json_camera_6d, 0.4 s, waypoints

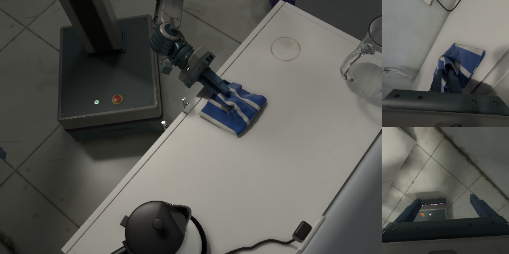R -600 87 1224, 9 41 91, -99 13 4, 110. L 85 -97 1143, 74 67 -4, -42 51 75, 14. Camera 1839, -9 -41 -91
{"right": {"position": [-0.600, 0.087, 1.224], "rotation": [0.105, 0.901, -0.421, -0.991, 0.132, 0.037], "gripper": 0.110}, "left": {"position": [0.085, -0.097, 1.143], "rotation": [-0.525, 0.538, -0.659, -0.423, 0.507, 0.751], "gripper": 0.014}}

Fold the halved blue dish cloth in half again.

{"right": {"position": [-0.600, 0.088, 1.224], "rotation": [0.105, 0.901, -0.422, -0.990, 0.133, 0.038], "gripper": 0.110}, "left": {"position": [0.084, -0.096, 1.143], "rotation": [-0.525, 0.539, -0.659, -0.422, 0.508, 0.751], "gripper": 0.000}}
